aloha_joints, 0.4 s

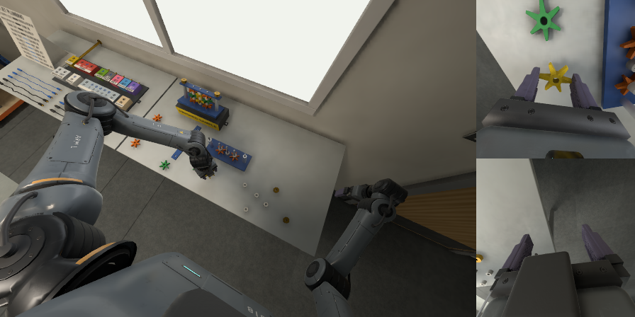R joints 19 5 15 80 -2 -100 -15, 525 -384 101, 0 0 -100, 0 -100 0, 94. L joints 73 51 -117 109 -54 -23 30, 343 264 54, 1 0 -100, 91 -41 1, 57. Torso joints 542. Base. Head 28 69. Camera 209 26 849, 32 17 -93, 46 -89 0
[1.266, 0.882, -2.044, 1.911, -0.934, -0.409, 0.515, 0.61, 0.333, 0.090, 0.269, 1.405, -0.027, -1.749, -0.257, 1.00, 0.542, 0.000, 0.000, 0.000, 0.482, 1.200]

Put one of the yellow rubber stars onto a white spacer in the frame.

[1.384, 0.845, -1.912, 1.872, -1.139, -0.257, 0.779, 0.57, 0.333, 0.090, 0.269, 1.406, -0.027, -1.750, -0.257, 1.00, 0.542, 0.000, 0.000, 0.000, 0.481, 1.200]
